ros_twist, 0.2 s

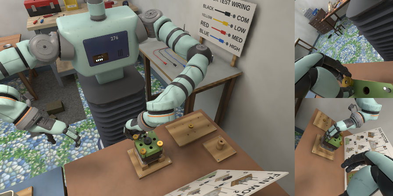R 423 -254 212, 0 0 -100, 51 86 0, 65, tips 12 1 104, 20 78 105, 5 79 105. L 443 -34 123, 0 0 -100, 69 73 0, 13, tips 11 -27 104, 21 -54 106, 4 -51 105. Base. Camera 833 -146 664, -69 30 -66, 43 90 -5

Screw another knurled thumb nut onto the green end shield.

right_twist: {linear: {x: 0.000, y: 0.002, z: 0.001}, angular: {x: 0.00, y: 0.00, z: 0.00}}
right_gripper: {position: 0.065}
right_thumb: {thumb_x: 0.000, thumb_y: 0.000, thumb_z: 0.000}
right_index: {index_x: 0.000, index_y: 0.000, index_z: 0.000}
right_middle: {middle_x: 0.000, middle_y: 0.000, middle_z: 0.000}
left_twist: {linear: {x: -0.002, y: 0.004, z: -0.002}, angular: {x: -0.03, y: -0.03, z: 2.01}}
left_gripper: {position: 0.029}
left_thumb: {thumb_x: 0.006, thumb_y: 0.036, thumb_z: 0.005}
left_index: {index_x: 0.000, index_y: -0.019, index_z: 0.000}
left_middle: {middle_x: 0.005, middle_y: -0.047, middle_z: 0.000}
cmd_vel: {linear: {x: 0.000, y: 0.000}, angular: {z: 0.00}}
